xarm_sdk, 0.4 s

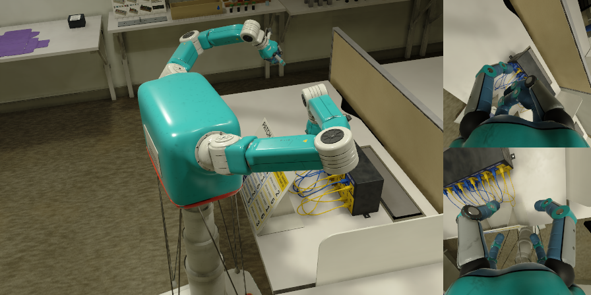R 401 -206 1122, 23 8 -97, -93 -29 -24, 75, tips 0 -44 123, 44 0 123, 0 45 123, -45 0 123. L 528 339 1176, 65 0 -76, 76 0 65, 0, tips 0 -18 95, 19 0 123, 0 16 67, -18 0 123. Base. Camera -305 -1257 2014, 26 77 -58, 93 -36 -7
right.set_servo_cartesian([400.9, -206.4, 1122.1, -165.9, 0.4, -72.7])
right.set_gripper_position(508)
right.move_thumb(0.0, -44.3, 123.5)
right.move_index(44.4, 0.0, 123.0)
right.move_middle(0.0, 44.5, 123.2)
right.move_ring(-44.6, 0.0, 123.4)
left.set_servo_cartesian([527.8, 338.8, 1175.5, 139.8, 0.1, 90.1])
left.set_gripper_position(0)
left.move_thumb(0.0, -17.9, 95.3)
left.move_index(18.6, 0.0, 122.9)
left.move_middle(0.0, 16.2, 66.8)
left.move_ring(-18.5, 0.0, 123.1)
base.move(0.0, 0.0, 0.0)

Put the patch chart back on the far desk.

right.set_servo_cartesian([404.4, -229.6, 1128.8, -164.7, -0.5, -74.2])
right.set_gripper_position(511)
right.move_thumb(0.0, -44.4, 123.4)
right.move_middle(0.0, 44.6, 123.1)
right.move_ring(-44.3, 0.0, 123.4)
left.set_servo_cartesian([528.2, 339.2, 1175.2, 139.8, 0.1, 90.2])
left.move_thumb(0.0, -23.3, 85.1)
left.move_index(17.7, 0.0, 122.1)
left.move_middle(0.0, 16.2, 75.3)
left.move_ring(-18.3, 0.0, 122.5)
